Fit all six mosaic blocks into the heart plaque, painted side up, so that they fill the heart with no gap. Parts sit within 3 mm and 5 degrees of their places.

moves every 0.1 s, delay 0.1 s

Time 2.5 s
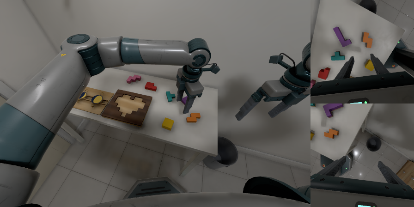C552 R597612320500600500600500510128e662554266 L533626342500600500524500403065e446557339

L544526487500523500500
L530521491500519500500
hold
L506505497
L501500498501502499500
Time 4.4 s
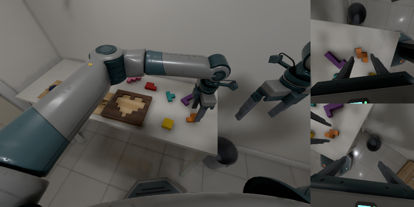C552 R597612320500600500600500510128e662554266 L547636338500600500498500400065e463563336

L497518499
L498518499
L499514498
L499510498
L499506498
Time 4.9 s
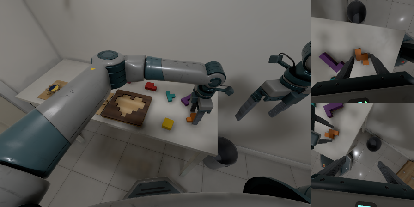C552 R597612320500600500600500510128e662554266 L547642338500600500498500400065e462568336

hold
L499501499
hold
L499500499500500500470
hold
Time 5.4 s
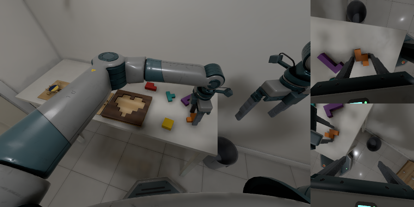C552 R597612320500600500600500510128e662554266 L547644338500600500498500400063e462569336

hold
hold
L499496499
L499492499
L499486499
L500481499
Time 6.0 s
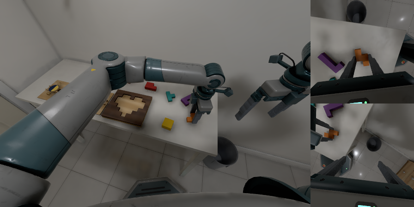C552 R597612320500600500600500510128e662554266 L547643338500600500498500400047e462568336

L500481499
L500486499
hold
hold
hold
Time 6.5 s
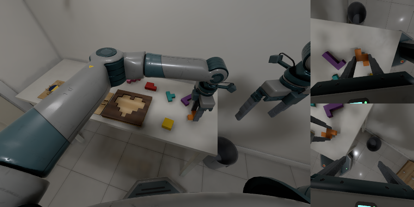C552 R597612320500600500600500510128e662554266 L547638338500600500498500400047e462565336

hold
L493489500500496500500
L484480502500492500500
L467476506500486499500
L452480509500482499500
L439488512500480500500
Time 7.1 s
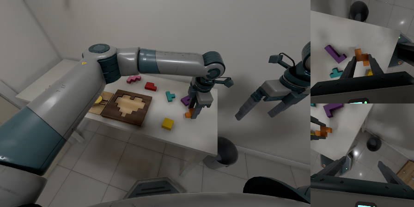C552 R597612320500600500600500510128e661554266 L541633339500600500508500400047e458563337

L433494513499478500500
L431497515499478501500
L430498516499478501500
L430498516500478501500e435499495
L429499516500477501500e435497492
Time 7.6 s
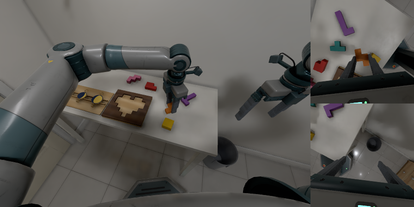C552 R597612320500600500600500510128e662554266 L515630345500600500537500407047e433563339

L429498516500477500500
L429498516500477500500
L430497516500478500500
L431498516500478501500
L431499516500478501500
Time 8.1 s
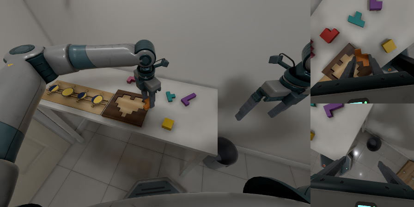C552 R595608317500600500600500510128e660550263 L485626349501600500564500423047e404558331

L431500516500478501500
L432502517500477500500e451499476
L434503517500477500500e454500475
L441506515500477500500e461501477
L449508512500478500500e467503479
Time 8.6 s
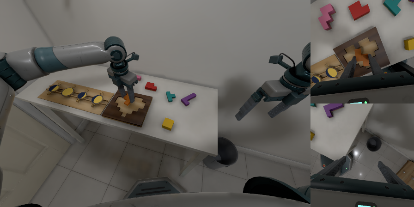C552 R595608317500600500600500510128e660550263 L459627356500600500585500447047e383558322

L462512508500479501500
L474515505500480501500
L486513503500486500500
L493509501500492500500
L497505499
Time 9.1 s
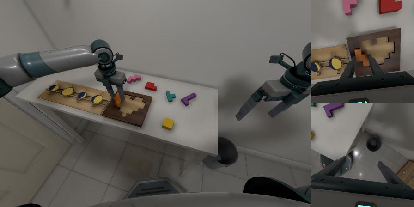C552 R595608317500600500600500510128e660550263 L446631359500600500595500470047e374560316

L499503498
L500503498
L500503499
hold
hold
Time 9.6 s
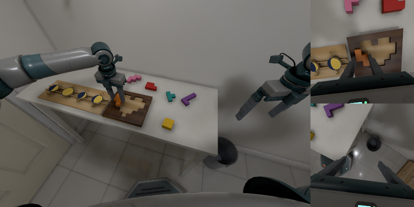C552 R595608317500600500600500510128e660550263 L446633359500600500596500472047e373561316

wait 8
L499500500501499500500
L499501500
L499503500
L499504499
L499505499
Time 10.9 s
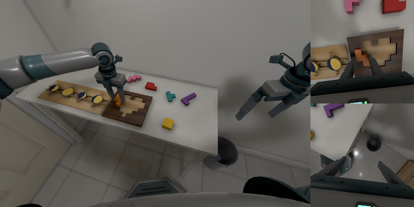C552 R595608317500600500600500510128e660550263 L446634360500600500596500472047e373561316

hold
hold
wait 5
L499500499
hold
L499501499
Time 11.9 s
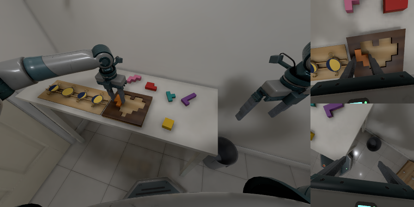C552 R595608317500600500600500510128e660550263 L446635360500600500596500472047e373562315

L499502499
L499502499
L499501499500500500515
L499500499500500500511
hold
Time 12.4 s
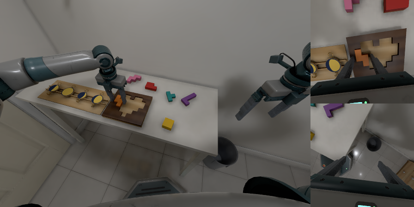C552 R595608317500600500600500510128e660550263 L446636360500600500596500473062e373563315

hold
hold
L499494499
L499488499
L499481499
L500479500
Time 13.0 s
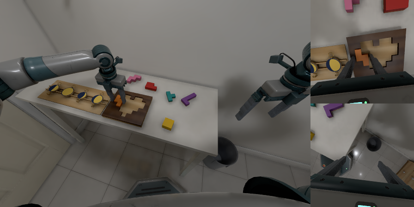C552 R595608317500600500600500510128e660550263 L446635360500600500596500473058e373562315

L502479509500501500500
L505481522
L509485537500502500500
L511491548500502500508
L514495556500502500500e539495523
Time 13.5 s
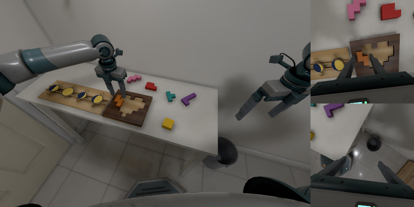C552 R595608317500600500600500510128e660550263 L447627365500600500596500471058e377558318

L515497559500502500500e547495526
R499499498 L516498561501502500500e550495525
L517499561501502500500
L516500558502502500500
L514502553502502500500
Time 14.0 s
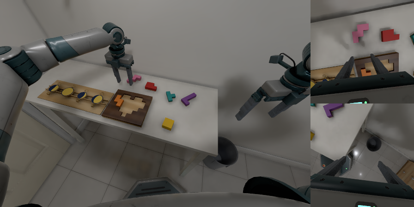C552 R597612320500600500600500510128e662554266 L456631392500600499595499468066e397561331

L511506543502503500500
L507509533
L504508521
hold
hold
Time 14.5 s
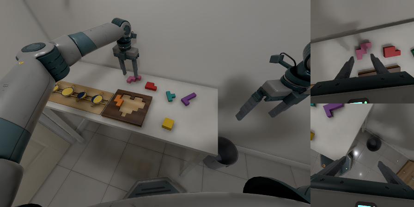C552 R597612320500600500600500509128e662554266 L461633409500600499594499465066e415562337

hold
hold
hold
L499505499
L499511499500501500500
L499518499
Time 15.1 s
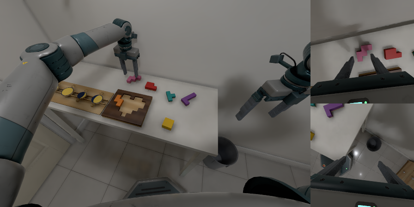C552 R597612320500600500600500510128e662554266 L461634410500600500594500465066e416562337

L500520500
L500519499
L499516499
L499511500
L499507500
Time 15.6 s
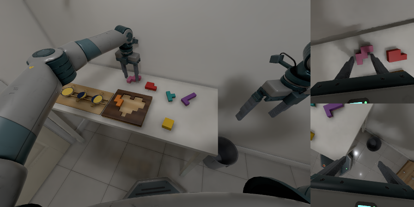C552 R597612320500600500600500510128e662554266 L461641410500600500593500464066e417567337

L499504499
hold
hold
hold
L499499499500500500470
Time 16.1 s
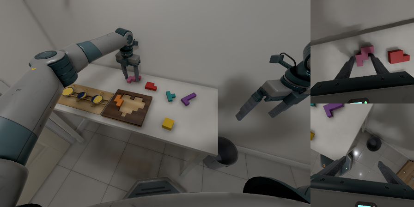C552 R597612320500600500600500510128e662554266 L461643410500600500593500464066e417568337

hold
hold
hold
L500498498
L500494498
L500489499
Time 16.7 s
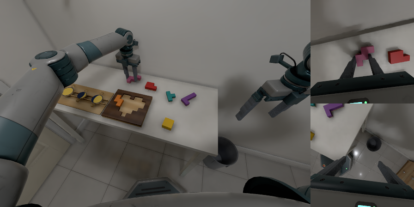C552 R597612320500600500600500510128e662554266 L461643410500600500593500464047e418568337

L499483499e502490501
L499479499e501486501
L499483498
L499489498
hold
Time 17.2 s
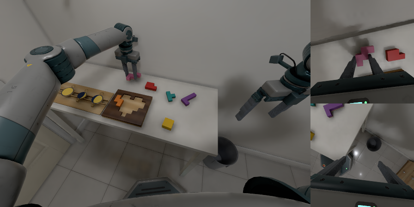C552 R597612320500600500600500510128e662554266 L461638410500600500593500464047e417564337

hold
hold
L499489493
L499480484
L499477469500499500500
L499480455
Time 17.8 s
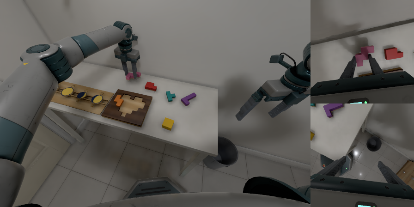C552 R597612320500600500600500510128e662554266 L461635409500600500593500465047e414562337

L499487443500498500500
L500492436e455497484
L500497432499498499500
L500499430
L500500429498498499500
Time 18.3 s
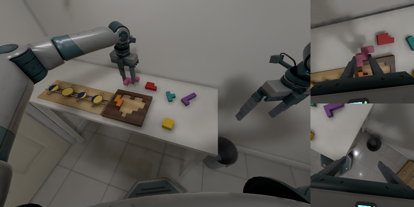C552 R597612320500600500600500510128e662554266 L461630388499600502594501466047e397560331

L500499430
L500499431498498500500
L501499433499498500500e479500488
L502501439499498500500
L502504447499498500500
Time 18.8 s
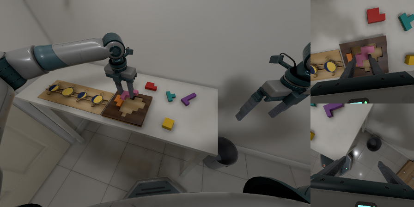C552 R595608317500600500600500510128e660550263 L459625358500600501595500469047e382557321

L501507460
L500509471
L500508483499499500500
L499507490
L499505496
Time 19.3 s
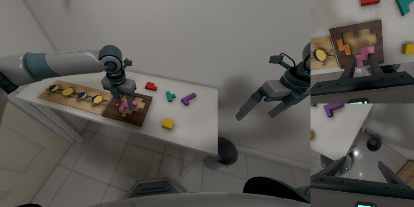C552 R595608317500600500600500510128e660550263 L460628343500600500596500471047e378559319

L499504498
L499504499
L499503499
L499502499
hold
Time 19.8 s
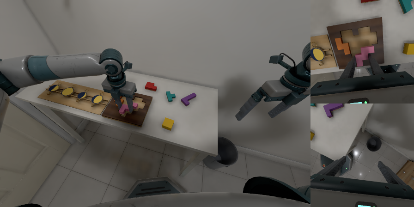C552 R595608317500600500600500510128e660550263 L460630342500600500596500471047e378560319

hold
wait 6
L500502499
L500505500
L500507500
L500507499
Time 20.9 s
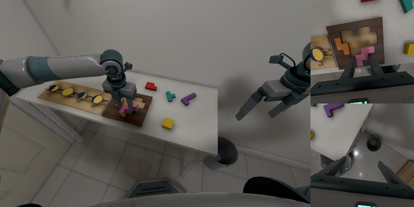C552 R595608317500600500600500510128e660550263 L460631342500600500596500471047e378561319

L500506499
L500505499
L500505499
L499504499
hold
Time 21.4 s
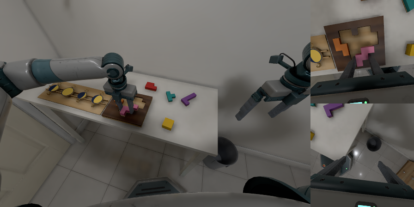C552 R595608317500600500600500510128e660550263 L460634342500600500596500471047e378563319

hold
hold
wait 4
L500500498
L500501498
L500502498
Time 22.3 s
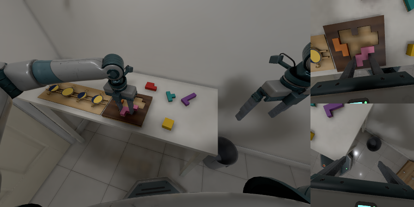C552 R595608317500600500600500510128e660550263 L460635342500600500596500471047e378563319

L500503498
hold
L499502499500500499514
L499501499500500499511
hold
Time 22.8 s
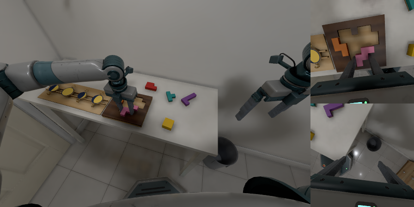C552 R595608317500600500600500510128e660550263 L460636342500600500596500472048e378564319

L499500499500500500500
L499498499
L499492499
L499485499
L500478498
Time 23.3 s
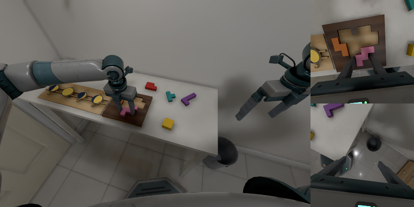C552 R595608317500600500600500510128e660550263 L460635342500600500596500472058e378564318

L502475498
L511476495500501500500
L524479492500502500508
L541484487500503500500
L553489483500504500500e546494525
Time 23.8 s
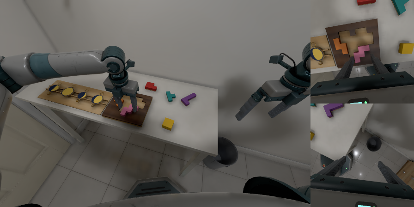C552 R595608317500600500600500510128e660550263 L464626341500600500596500471066e380559320

L562494480500504500500e556497527
L565497479500504500500e562498526
L567498477500504500500
L567499477500504499500
L565501478500504499500
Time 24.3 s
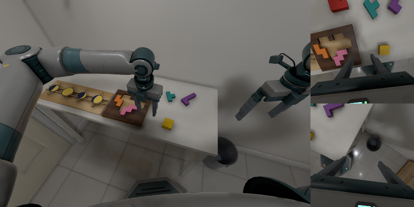C552 R595608317500600500600500510128e660550263 L489624333499600500594501465066e402558331

L560505480500504499500
L550510484500504499500
L538513488500504499500
L523511492
hold
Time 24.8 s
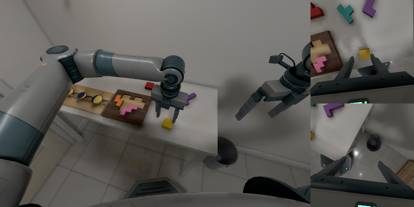C552 R597612320500600500600500510128e662554266 L512632330500600500592500460066e427565339

hold
hold
hold
L500505498501501500500
L500511498
L500517497
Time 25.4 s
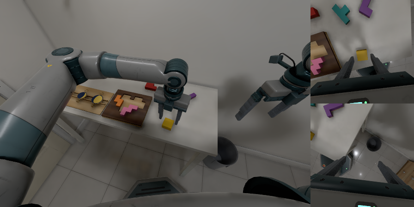C552 R595608317500600500600500510128e660550264 L512629326500600500591500460066e427562335

L500519498
L500518498
L500515499
L500511499
L499507499
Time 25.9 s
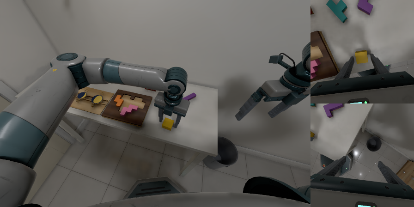C552 R595608317500600500600500510128e660550263 L512636325500600500591500459066e428566335

L499504499
hold
hold
L499500499500500500470
hold
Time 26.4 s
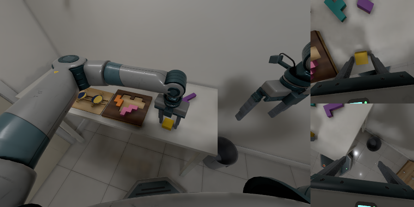C552 R595608317500600500600500510128e660550264 L512638325500600501591500459066e428568335

L499499499
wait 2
L499495499
L499490499
L499483500
L499479500
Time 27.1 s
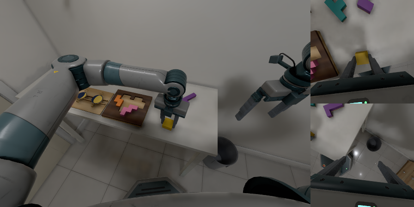C552 R597612320500600500600500510128e662554266 L514642329500600500591500459047e430572338

L499482500
hold
hold
hold
hold
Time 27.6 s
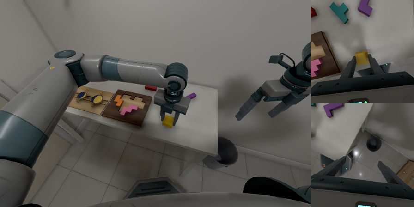C552 R595608317500600500600500510128e660550264 L512632326500600500591500459047e428564335

L496489502
L490480507500499500500
L478476518500498500500
L466479528500497500500e464484497
L457487538500496500500e458486495
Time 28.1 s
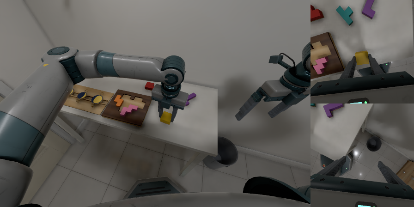C552 R597612320500600500600500510128e662554266 L510631332500600500591500460047e427566339

L452493542500496500500
L451498544500496500500
L451498543500496500500
L451499541500496500500
L452499539501496500500
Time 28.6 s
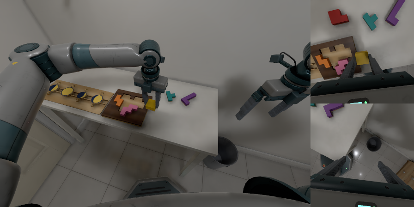C552 R597612320500600500600500510128e662554266 L492628349500600500594499465047e410561336

L456500535501496501500
L462500531501496501500
L470502525500496501500
L477504519500496500500
L485505512
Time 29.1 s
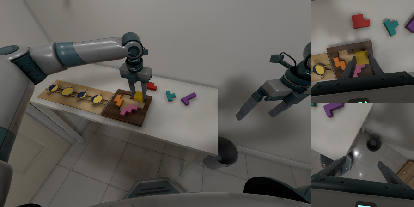C552 R595607317500600500600500510128e660550263 L475624359500600500595500470047e396557328

L492505506
L496504502
L499503500501500500500
L499502499
L499502499
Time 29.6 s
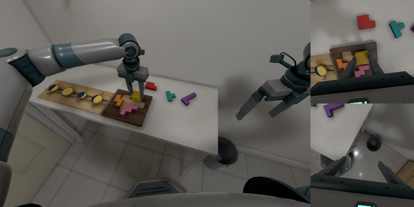C552 R595607317500600500600500510128e660550263 L472627362500600500596500472047e394558327

hold
hold
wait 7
L499502499
L499504499
L499507499
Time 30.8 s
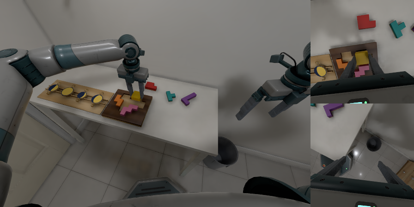C552 R595607317500600500600500510128e660550263 L472627362500600500596500472047e394559327

L499508500
L499508499
L499508499
L499506499
L499505499
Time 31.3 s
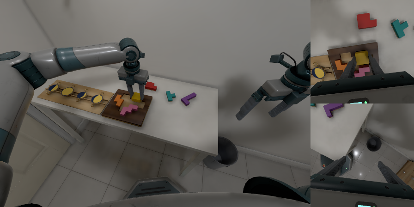C552 R595607317500600500600500510128e660550263 L472631362500600500596500472047e394561327

L499504499
L499505499
L499504499
L499503499
hold
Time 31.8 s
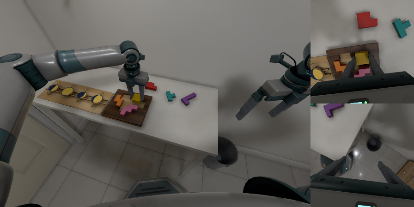C552 R595607317500600500600500510128e660550263 L472633362500600500596500472047e394562327

hold
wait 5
L500500500
L500501500
L500502500
L499502499
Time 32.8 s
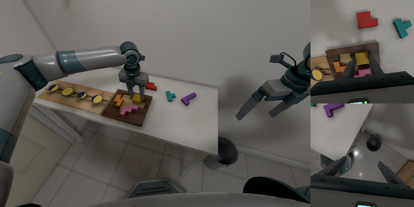C552 R595607317500600500600500510128e660550263 L472634362500600500596500472047e394563327

L499502499
L499502500500500500514
L499502500500500500510
hold
L499499499
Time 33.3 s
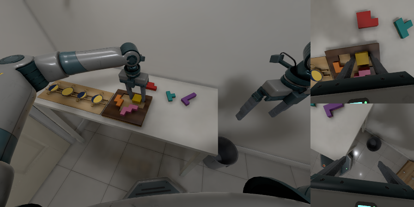C552 R595607317500600500600500510128e660550263 L472635362500600500596500472057e394563327

L499497499
L499491499e501493501
L499485499e500489501
L499478499
L501475499500501500500
